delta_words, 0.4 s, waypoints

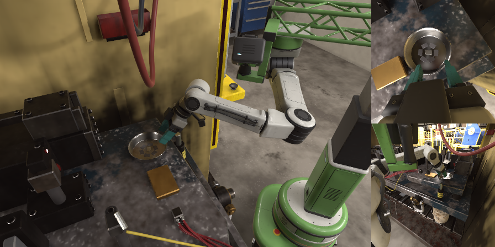R -95 640 676, -58 81 -6, -11 -1 99, 57. Camera 859, -1 65 76, 100 1 0

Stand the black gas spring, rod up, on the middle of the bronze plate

R right 80 down 15 away 58 tipaway 2 ccw 17 tipright 8 open 7
